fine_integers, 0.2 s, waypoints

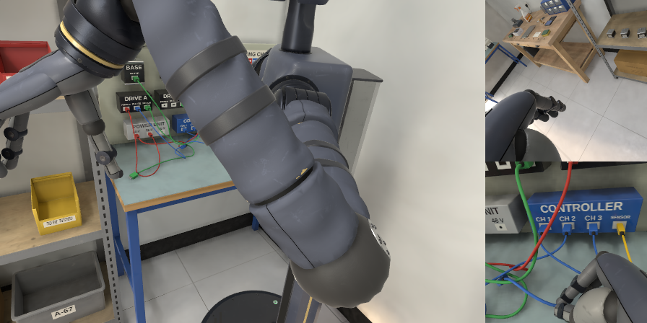R 264 -567 51, 63 22 -75, 34 -94 0, 0, tips 15 41 125, 17 51 125, 6 43 69, -10 40 61, -21 40 55. L 389 470 481, 0 0 -100, -100 0 0, 96, tips 15 12 123, 21 -106 124, 4 -106 125, -13 -107 122, -28 -104 102. Base. Camera 209 787 666, -7 -89 -46, -100 3 9
26420,-56719,5092,-27869,-4841,-10622,0,1509,4117,12489,1703,5075,12545,650,4328,6880,-965,4032,6099,-2089,3999,5514,38907,47004,48148,-22189,22228,-43,9600,1501,1198,12309,2111,-10565,12424,395,-10618,12530,-1256,-10691,12154,-2815,-10438,10222,0,0,0

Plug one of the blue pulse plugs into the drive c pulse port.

26204,-56753,5688,-27867,-4845,-10623,0,1695,6019,11745,2049,3292,11804,649,4328,6664,-967,4035,5878,-2081,3999,5360,38920,47018,48140,-22190,22229,-43,9600,1501,1197,12309,2112,-10565,12424,395,-10618,12530,-1257,-10691,12154,-2815,-10438,10222,0,-1,-1
